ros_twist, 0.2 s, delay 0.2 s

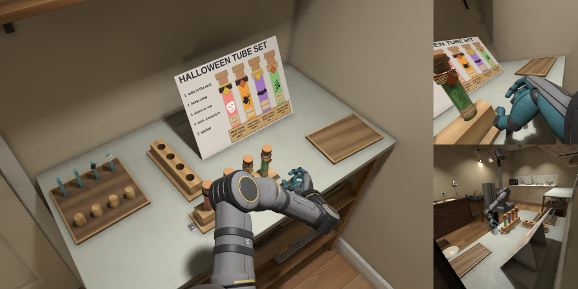R 368 -429 58, 85 23 -46, 28 -96 3, 14, tips 14 21 90, 14 58 92, 5 36 62. Base. Camera -68 138 960, 55 -39 -74, -57 -82 0

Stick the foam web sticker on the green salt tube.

twist: {linear: {x: 0.007, y: -0.006, z: -0.064}, angular: {x: -0.08, y: 0.18, z: 0.25}}
gripper: {position: 0.014}
thumb: {thumb_x: 0.000, thumb_y: 0.000, thumb_z: 0.000}
index: {index_x: 0.000, index_y: 0.000, index_z: 0.000}
middle: {middle_x: 0.000, middle_y: 0.000, middle_z: 0.000}
cmd_vel: {linear: {x: 0.000, y: 0.000}, angular: {z: 0.00}}
